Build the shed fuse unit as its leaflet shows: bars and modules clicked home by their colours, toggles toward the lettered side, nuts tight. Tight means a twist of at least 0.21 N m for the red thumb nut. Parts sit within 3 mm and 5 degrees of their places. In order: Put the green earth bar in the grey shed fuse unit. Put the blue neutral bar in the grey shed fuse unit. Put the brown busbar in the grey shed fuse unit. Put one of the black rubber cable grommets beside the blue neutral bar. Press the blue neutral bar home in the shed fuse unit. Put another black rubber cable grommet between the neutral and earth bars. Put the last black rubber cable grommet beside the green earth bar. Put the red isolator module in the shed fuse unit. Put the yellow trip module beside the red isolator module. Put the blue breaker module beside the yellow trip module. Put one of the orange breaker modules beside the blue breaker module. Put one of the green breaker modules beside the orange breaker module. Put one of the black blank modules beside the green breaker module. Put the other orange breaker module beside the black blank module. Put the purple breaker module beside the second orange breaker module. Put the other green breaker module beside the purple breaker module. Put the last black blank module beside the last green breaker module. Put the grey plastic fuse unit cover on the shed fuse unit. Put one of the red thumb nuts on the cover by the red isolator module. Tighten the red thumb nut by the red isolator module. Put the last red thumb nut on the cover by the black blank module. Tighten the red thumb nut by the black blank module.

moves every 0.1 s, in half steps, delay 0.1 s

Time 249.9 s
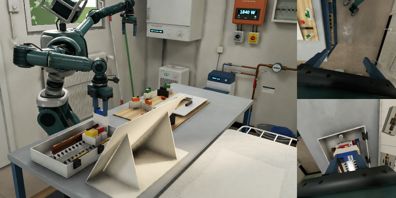C520 R447624531500600502582501443044e372559531 L468563763498600499430499571110e400535780

R450504440498496501500
R465516460
R480528475501498502500
R492540490
R497550497
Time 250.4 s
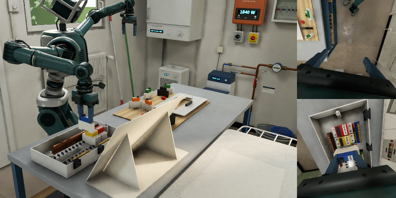C520 R437628519499600502584502445044e367557533 L468563763498600499430499571110e400535780

R498552501
R498546501e507512495
R501532502
R503518501
R500508500
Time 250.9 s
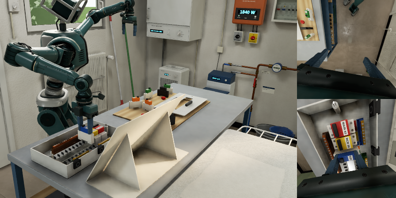C520 R437639519499600502584502445044e369559532 L468563763498600499430499571110e400535780

R500502500
hold
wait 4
R501500502
R501502502
R501504502
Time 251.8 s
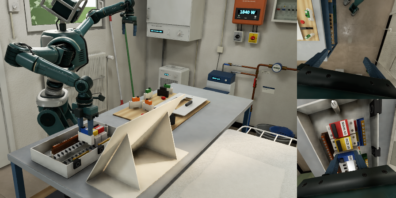C520 R437640519499600502584502445044e369559532 L468563763498600499430499571110e400535780

R501504504
hold
hold
R501502502
hold
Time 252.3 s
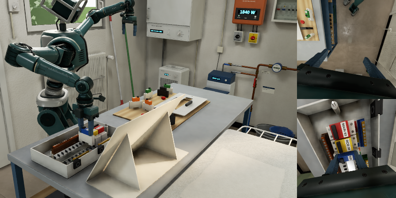C520 R437641520499600502584502445044e370559531 L468563763498600499430499572110e400535780

R500504500
hold
hold
hold
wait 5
R502500499
